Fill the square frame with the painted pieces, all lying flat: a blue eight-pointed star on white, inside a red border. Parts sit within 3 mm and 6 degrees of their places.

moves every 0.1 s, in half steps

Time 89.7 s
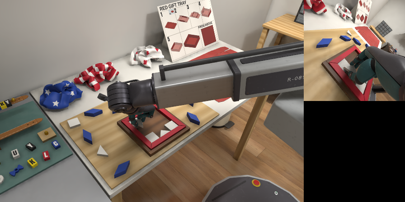C540 R495661409502600504554496584017t515531622i524562623m506562623r492529565l483531557e507606384

R536510502
R512504503
R502500502
hold
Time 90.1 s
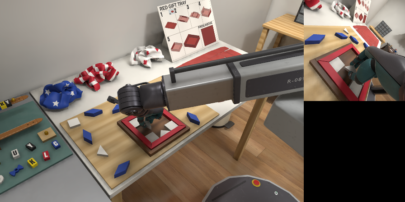C540 R500662409503600504553495584017t515531622i524562623m506562623r492529565l483531557e511607383

R500498502500500498500
hold
hold
R500508502498502502500
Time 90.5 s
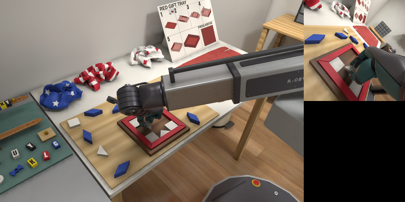C540 R500662409504600505553494584017t515531622i524562623m506562623r492529565l483531557e511607383

R500516502496502502500
R502518502496502502500
R502516502
R502514502498514500500
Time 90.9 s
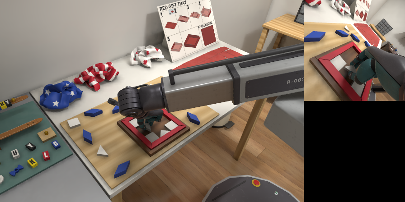C540 R500666409502600503555497584017t515531622i524562623m506562623r492529565l483531557e511610384

R502510500500530500500t502509497i499496499m500496498
R502506500500538500500t501503499i500499499m500499499r500500499
R502504500498536500500t500499500i500501500m500501500r499500500
R502500500494522505500r499500500
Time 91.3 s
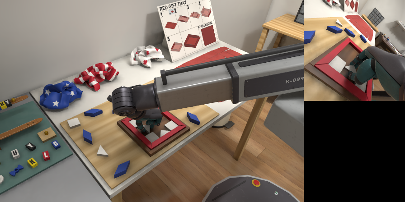C540 R500668409502600502573497568018t515530622i524563623m506563622r492529565l483531557e506611387

R502498500491508509500t500499500i500501500m500501500r500500499
R504494504486502516500t500499500i500501500m500501500r500500499
R505494506480500520500t500497500i500503500m500503500
R505494508478500522500t500496500i500506500m500505500r500500503l500499504
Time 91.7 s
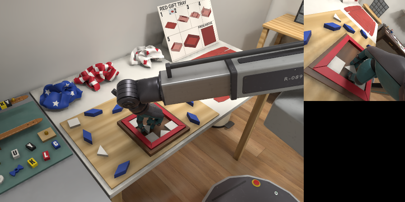C540 R501667408492599492575511565022t515528622i524565623m506565623r492529565l483531557e511607392

R505494508480500524500r500501505l499500505
R507494507480500524500t500499500i499503500r500501505l499501510
R505494506480498522500l500501508
R498496500487500513500t500501500r500501503l500501504
